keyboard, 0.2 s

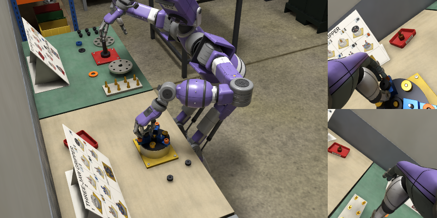R -266 879 1648, 0 100 0, -90 0 -43, 96, tips 15 -12 123, 21 106 124, 4 106 125, -13 107 122. L -102 1086 1158, 1 100 1, 91 -1 41, 31, tips 15 -24 124, 24 -70 125, 7 -70 125, -10 -40 66. Base. Camera 1211, -1 64 77, 100 2 0

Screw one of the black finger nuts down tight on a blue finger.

L> a1 q23
